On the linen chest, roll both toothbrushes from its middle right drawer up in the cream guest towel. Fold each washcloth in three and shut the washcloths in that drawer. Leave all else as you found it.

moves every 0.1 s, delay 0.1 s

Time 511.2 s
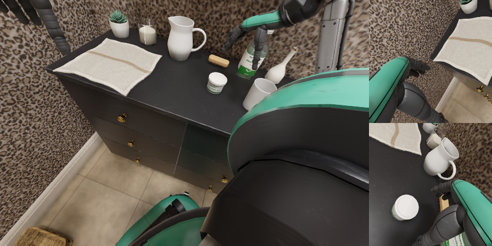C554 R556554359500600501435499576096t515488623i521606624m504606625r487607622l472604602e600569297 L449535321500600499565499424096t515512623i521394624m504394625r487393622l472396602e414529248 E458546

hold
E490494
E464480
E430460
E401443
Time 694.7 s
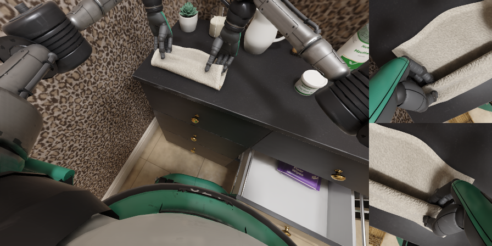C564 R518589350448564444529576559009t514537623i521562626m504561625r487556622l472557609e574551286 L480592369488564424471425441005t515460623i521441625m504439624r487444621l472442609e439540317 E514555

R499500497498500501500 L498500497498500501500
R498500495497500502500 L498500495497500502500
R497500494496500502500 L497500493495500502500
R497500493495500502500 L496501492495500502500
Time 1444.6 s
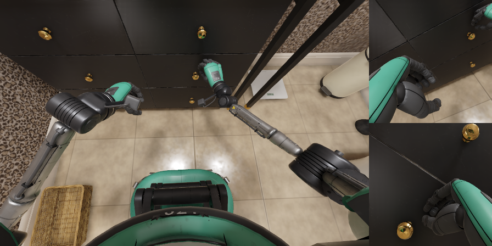C571 R524634368471564571481423562005t515537624i521557625m504557625r487558622l472560609e585588254 L467608304524597501505500400030t515476624i521431626m504430626r488430622l472428609e407586214 E497550

hold
R500500503
Rm499500501
Rm499501501
Rr499504501
hold
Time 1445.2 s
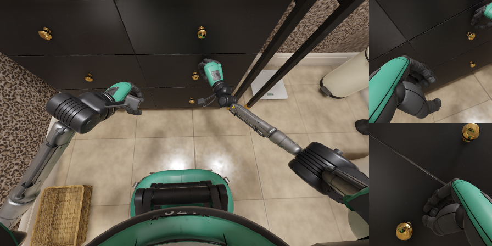C571 R524634369472564571481423561005t515537624i521557625m504556625r488555621l472560609e585588255 L467608304524597501505500400030t515476624i521431626m504430626r488430622l472428609e407586215 E497550

R500500502t500499500i500501500m500503501r499506501l500501500
R500500497r499506502
R500499491t500497500i500502500m500506501r499509502l500503500 Lt500502500i500498500m500498500r500498500l500498500
R500498482i500502500m500503500l500502500 Lt500504500i500496500m500496500r500496500l500496500
R500499474i500502500r500502500l500502500 Lt500502500i500498500m500498500r500498500l500498500
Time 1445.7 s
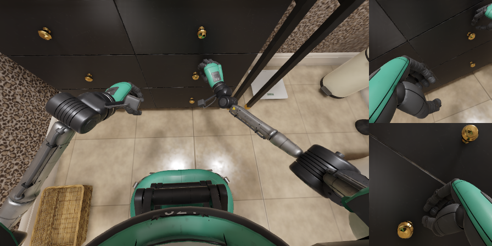C571 R524634366471564571482423562009t515535624i521559625m504560626r487562622l472562609e585588253 L467608304524597501505500400032t514477624i521430626m504429626r488429622l472427610e407586214 E497550

R501498468t500496500i500504500m500502499r501501499l500503500e509505470 Lt501506500i500494500m500494500r500494500l500494500
R501497465499500500500t500497500i500503500r501499499e509504465 Lt501502500i500498500m500499500r500498500l500498500
R503495463495500500500t500492500i500507500m500507500r500505499l500507500e506505459 Lt500507500i500494500m500494500r500494500l500494500
R505493464492500500500t501497500i500502500m500503500r500501500l500503500e500506452 Lt500502500i500499500m500499500r500499500l500499500
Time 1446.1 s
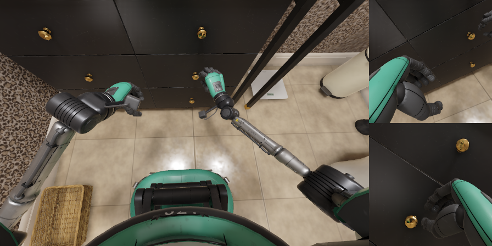C571 R525633353472566570481425563016t514531624i521562625m504563625r488564622l473565609e589590241 L467608304524597501505500400041t515481624i521425626m504425626r488424622l472422610e407586214 E497550

R508490464491500500500t501493500i500507500m500507500r500506500l500507500e505500457 Lt500507500i500494500m500494500r500494500l500494500
R511488466491500499500t500498500i500502500m500501500r500502500l500502500e526486475 Lt500501500i500499500m500499500r500499500l500499500
R514487467491501499500t500493500i500507500m500506500r500507500l500506500e543473493 Lt500506500i500494500m500494500r500494500l501495500
R516489467490501499500t500498500i500502500m500502500r500502500l500502500e546468500 Lt500501500i499499500m500499500r500499500l500498500
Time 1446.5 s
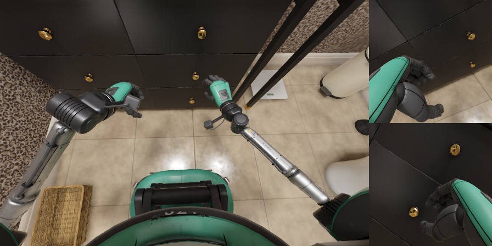C571 R530630338473575561481434573028t515525624i521568625m504568625r487569621l473571609e594589225 L467608304524597501505500400051t515486625i522421626m504420626r487420622l472418610e407586214 E497550

R516488470489501499500t500493500i500507500m500507500r500507500l500507500e542465503 Lt500506500i499494500m500494500r500494500l500494499
R515486474489501498500t500498500i500502500m500502500r500502500l500502500e537465506 Lt500502500i500499500m500499500r500499500l500499499
R515482478488502499500t500494500i500506500m500506500r500506500l500506500 Lt500507500i500493500m500493500r500494500l501497500
R515480482486503499500t500498500i500501500m500502500r500501500l500501500 Lt500502500i500498500m500498500r500498500l500498500
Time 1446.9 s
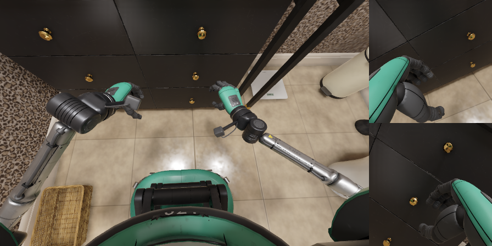C571 R535624325475583550481446582039t515520624i521574625m504574625r487574622l473576609e611575225 L467608304524597501505500400060t515491625i521416626m504416626r487415622l472413609e407586214 E497550

R514473486485504500500t500493500i500506500m500507500r500507500l500506500 Lt500507500i500493500m500493500r500493500l500494499
R513469488485504500500t500498500i500501500m500501500r500502500l500501500 Lt500503500i500497500m500497500r500497500l500497499
R512468490486504500500t500494500i500507500m500506500r500506500l500506500 Lt500508500i500493500m500492500r500492500l500493497
R511469493488504499500t500499500i500502500m500501500r500501500l500502500 Lt500503500i500497500m500497500r500497500l500496498
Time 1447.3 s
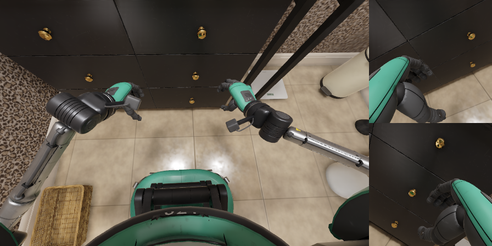C571 R540613318476591533485463592048t515515624i521578625m504579625r487579622l473581610e623559231 L467608304524597501505500400072t515496625i521410626m504410626r487410622l473409609e407586214 E497550

R509475496490503499500t500493500i500507500m500507500r500506500l500507500 Lt500507500i500493500m500493500r500492500l499493497
R506481498493502500500t500489500i500510500m500510500r500510500l500508499 Lt500510499i500489499m500490500r500489500l500493497
R504490500496501500500t500485500i500515500m500515500r500515500l500510497 Lt500512498i500489498m500488499r500491500l499489495
Rt501486500i500517500m500517500r500516500l500510496 Lr500493500l499491495
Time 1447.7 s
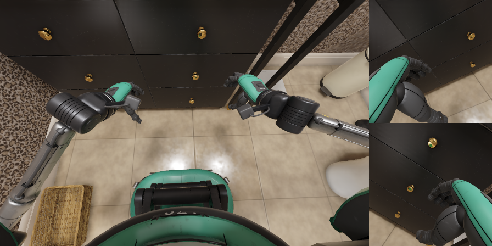C571 R543604316477595522488475596067t515506625i521588626m503588625r487588622l472591609e627546235 L467608304524597501505500400094t515507624i521398625m504399626r487398622l473403606e407586214 E497550

Rt501485499m501516500r500513500l500513494 Ll499494497
Ri500506499 Lm500499500
R500499500t500494499i500504499r500506500
R500495500m500501500 L500496500e502498499
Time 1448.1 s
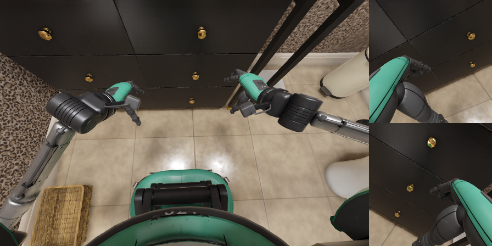C571 R543604316477595521488476596096t516489623i521602626m504606625r487604622l473603603e628545236 L467608304524597501505500400096t515513623i521399626m504394625r487393622l472396602e407586214 E497550

R500488500501500500500e498496495 L500489500501500500500e505493497
R499481500e497493490 L500481500e507485495
R499476499e495491488 L500475499e508479495
R500471500501500500500e495487488 L500471499e508477496
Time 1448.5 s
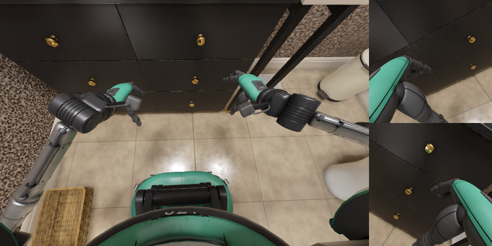C569 R543604319477595522488475596096t515488623i521606624m504606625r487607622l472604603e627549237 L467608307524597502505501400096t515513623i521399626m504394625r487393622l472396602e408589216 E497550

R500474499e495487489 L499474500e507477497
R500476500e495488490 L500476500e506477497
R500478500e494488491 L500478500e505477496
R500479500e494488491 L500478500e504477496
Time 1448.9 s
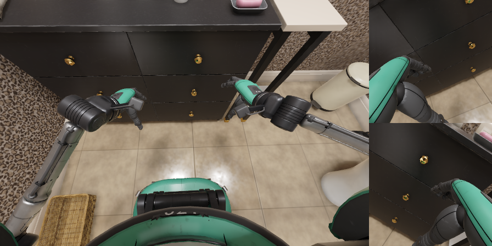C566 R543606325477595523488474596096t515488623i521606624m504606625r487607622l472604603e625557238 L467610313524597502505501400096t515513623i521399626m504394625r487393622l472396602e411593221 E497550

R500480500e494488491 L500480500e504477496
R500480500e494487492 L500480500e504477496
R500480499e494487492 L500480500e504477496
R500480499e494487492 L500480499e504477496
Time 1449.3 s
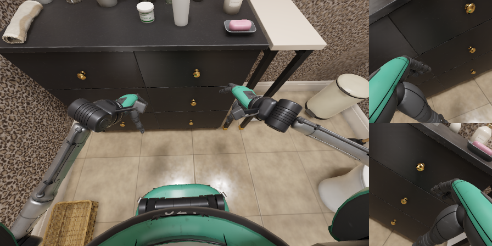C562 R542609330477595522488474596096t515488623i521606624m504606625r487607622l472604603e622564240 L466613319524597502505501400096t515513623i521399626m504394625r487393622l472396602e412595225 E497550

R500480500499500500500e493488492 L500480499e505478496
R499481500e492489492 L500481500e506479496
R499485500e491491491 L500484500e506479496
R499491499e491496491 L500491499499500500500e505483495
